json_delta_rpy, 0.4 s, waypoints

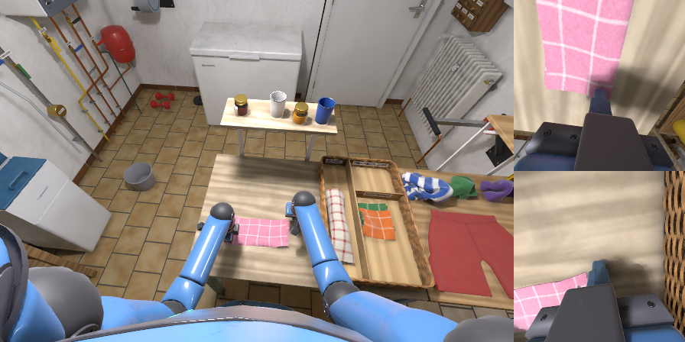R 523 -115 22, 21 0 -98, 0 -100 0, 0. L 403 150 22, 0 0 -100, -100 0 0, 0. Base. Head 6 54. Camera 104 7 918, 58 6 -81, 10 -99 0

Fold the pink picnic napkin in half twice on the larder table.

{"right": {"position": {"x": 2.6, "y": -1.0, "z": 13.7}, "rotation": {"roll": -0.1, "pitch": 0.0, "yaw": 0.0}, "grip": 0.03}, "left": {"position": {"x": 10.4, "y": 8.4, "z": 14.6}, "grip": 0.03}, "base": {"forward": -0.2, "left": -0.1, "turn_left": 0.0}}
